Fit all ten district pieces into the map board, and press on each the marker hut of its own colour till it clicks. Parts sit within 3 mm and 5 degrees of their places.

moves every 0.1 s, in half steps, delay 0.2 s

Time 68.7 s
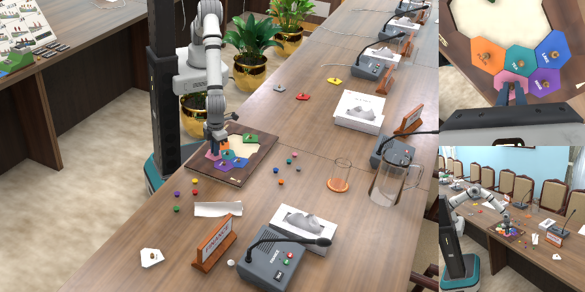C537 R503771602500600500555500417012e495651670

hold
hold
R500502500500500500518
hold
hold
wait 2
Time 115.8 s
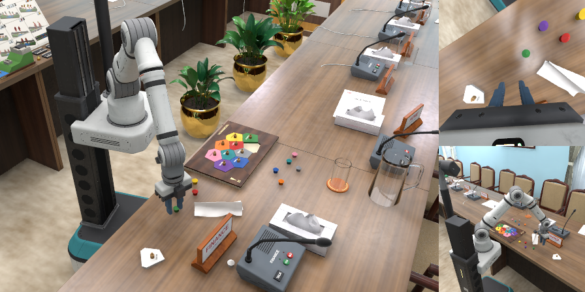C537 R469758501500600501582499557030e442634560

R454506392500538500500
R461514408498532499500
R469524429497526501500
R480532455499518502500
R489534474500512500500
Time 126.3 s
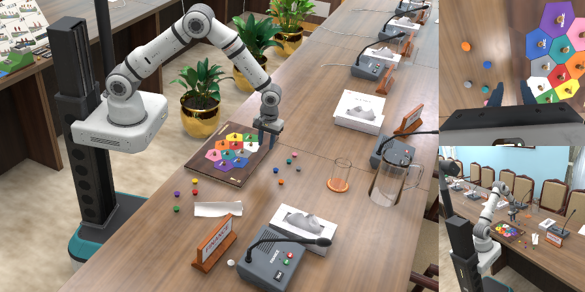C537 R557759595500600500414500551036e488639609

R530536450498514499500
R517540470498508499500
R507536488498504499500
R502524496
R500514500501502498500
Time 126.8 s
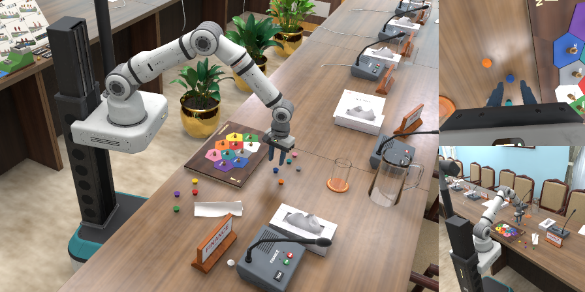C537 R564767583499600500420500560036e495650603

R500508500
R500504500500500500500
hold
hold
hold
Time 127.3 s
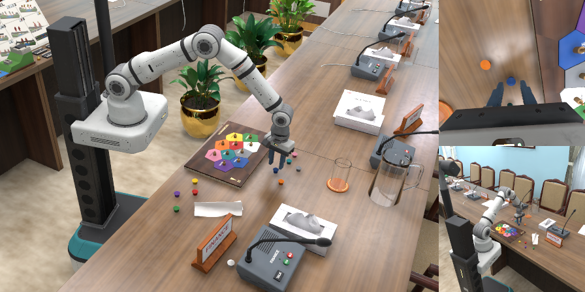C537 R564770583500600500420500560036e496651602

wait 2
R500506500
R501512498
R501518498
R501520498
R500520500
R500518500
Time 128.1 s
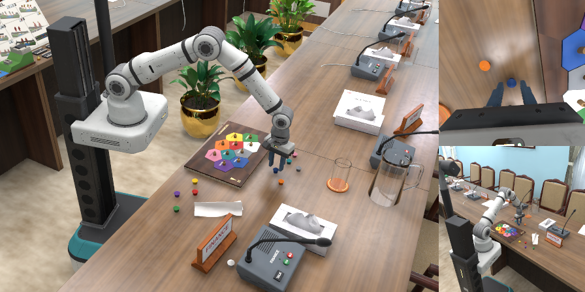C537 R564774583500600500420500560036e497653602

R500514500
R500510500
hold
hold
R500498500500500500464
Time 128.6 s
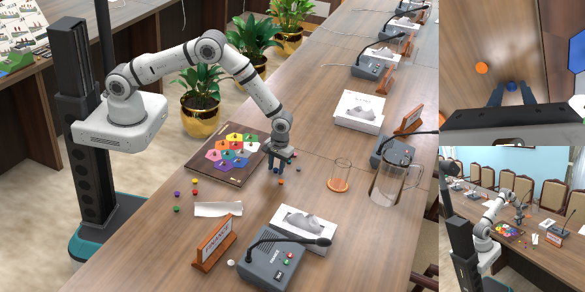C537 R564776583500600500420500560036e498656601

hold
hold
hold
hold
hold
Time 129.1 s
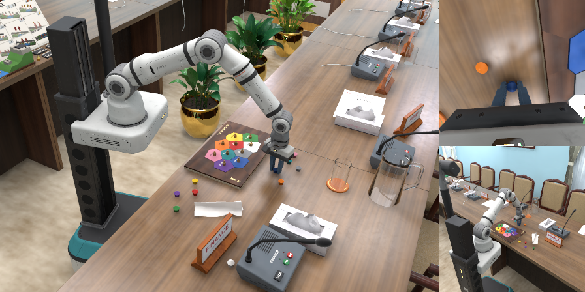C537 R564776583500600500420500560022e498656601

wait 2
R500482500
R497460501
R488438504
R471428507
R440434514
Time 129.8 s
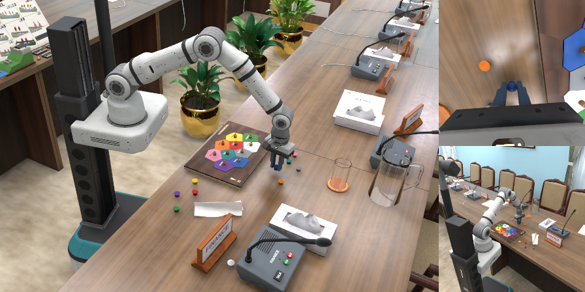C537 R563769583500600500420500560021e495650602

R408450522
R391472526
R391490526
R403504524
R420510521
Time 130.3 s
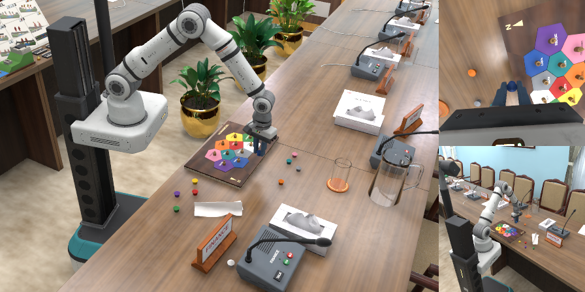C537 R541758588500600500420500560021e480632606

R443518513
R465524507
R483522504
R495516502
R500510500
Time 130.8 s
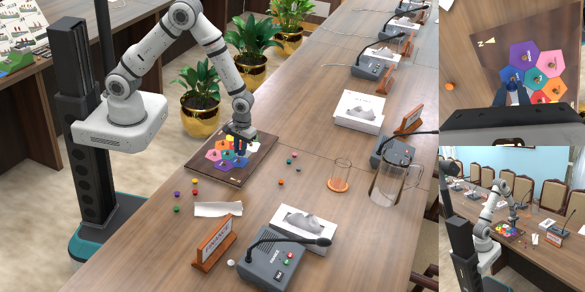C537 R528763591500600500420500560021e477628606

hold
R500500500
hold
hold
R500500500
hold
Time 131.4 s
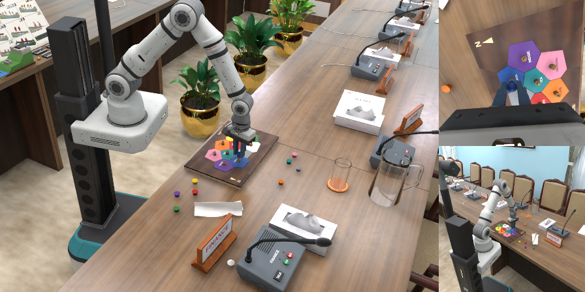C537 R527764592500600500420500560021e477629606

hold
R500500500
R500502500
R500506500
R500508500
R500510500
R500512500
R500514500
R500514500
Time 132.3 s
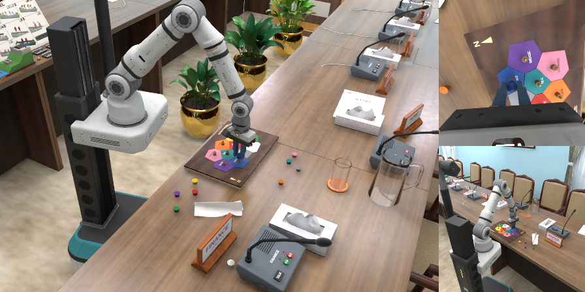C537 R528767592500600500420500560021e479631606

R499512502
R500510500
R500510500
hold
hold
R500504500
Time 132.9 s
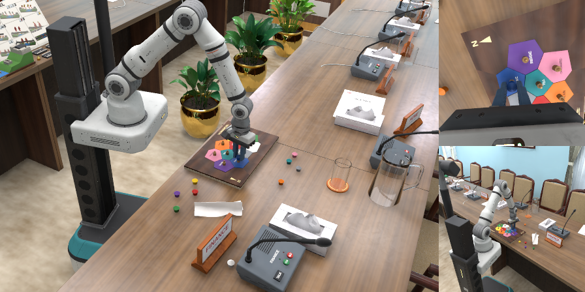C537 R528768592500600500420500560021e480631606

R500498500
R500496500
R500494500
hold
hold
hold
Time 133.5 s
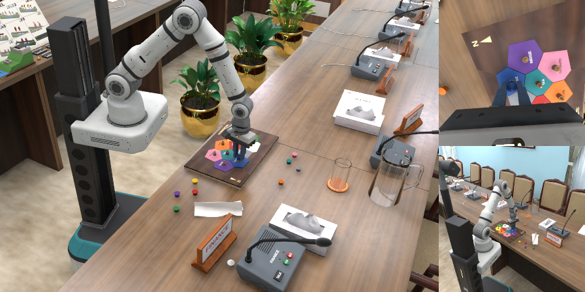C537 R528767592500600500420500560021e479631606

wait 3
R499502502
R499504502
R498504499498500499515
hold
R500500500
hold
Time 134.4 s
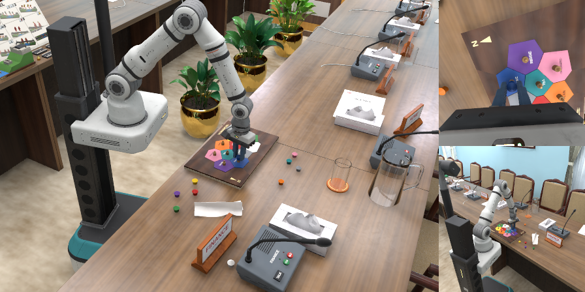C537 R527768592500600499420500560031e480631606

hold
hold
R500482500
R504464502500498500500
R526456505500492500500
R558460507500484500500
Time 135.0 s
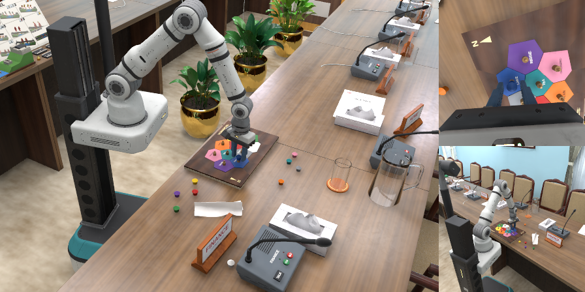C537 R528766592500600499420500560036e478629607

R591472510502476501500
R610486511502470501500
R620498513500468500500
R622502514501466498500
R618504515501468498500
